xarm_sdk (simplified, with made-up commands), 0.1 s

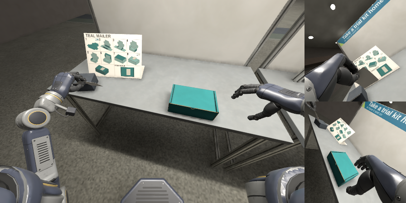R 363 -331 1086, 31 14 -94, 85 40 34, 72, tips 15 3 125, 21 91 125, 4 90 126, -13 90 122, -27 92 108. L 533 330 1063, 80 -13 -58, -58 10 -81, 0, tips 15 -41 123, 20 -52 125, 5 -52 125, -12 -47 121, -28 -49 109. Base. Head 0 49. Camera 110 0 1400, 66 0 -75, 0 -100 0
right.set_servo_cartesian([362.6, -330.6, 1086.0, 160.0, 0.1, 115.1])
right.set_gripper_position(639)
right.move_thumb(14.6, 3.3, 124.7)
right.move_index(20.9, 90.6, 125.3)
right.move_middle(4.0, 90.5, 125.5)
right.move_ring(-12.8, 90.4, 121.7)
right.move_little(-27.2, 92.2, 108.2)
left.set_servo_cartesian([532.8, 330.4, 1063.1, -125.7, 0.2, -99.4])
left.set_gripper_position(0)
left.move_thumb(15.1, -40.8, 123.0)
left.move_index(20.4, -51.7, 125.3)
left.move_middle(4.6, -52.0, 124.6)
left.move_ring(-12.3, -46.5, 121.0)
left.move_little(-27.6, -49.3, 109.5)
base.move(0.0, 0.0, 0.0)
head.move(0.1, 48.7)

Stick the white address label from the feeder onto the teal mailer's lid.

right.set_servo_cartesian([362.4, -330.4, 1086.1, 160.0, 0.1, 115.1])
right.set_gripper_position(637)
right.move_thumb(14.7, 2.7, 124.7)
right.move_index(20.9, 91.0, 125.4)
right.move_middle(3.9, 89.9, 125.7)
right.move_ring(-12.8, 90.6, 121.7)
right.move_little(-27.3, 92.2, 108.2)
left.set_servo_cartesian([521.4, 293.1, 1079.2, -127.7, -0.2, -103.4])
left.move_thumb(16.2, -50.5, 118.7)
left.move_index(19.9, -44.3, 122.5)
left.move_middle(4.7, -49.0, 123.1)
left.move_ring(-12.3, -46.4, 120.9)
left.move_little(-27.6, -49.9, 109.4)
head.move(0.0, 48.7)
